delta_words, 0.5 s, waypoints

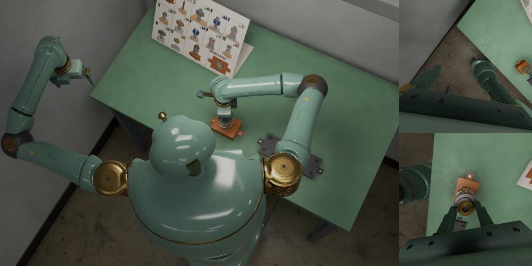R -42 1539 627, 0 100 0, 1 0 100, 44. L -539 1298 657, 0 100 0, 100 0 0, 110. Base. Camera 2548, -9 94 34, 100 9 0

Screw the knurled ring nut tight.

R right 0 cw 21 close 44 L right 0 B500500500
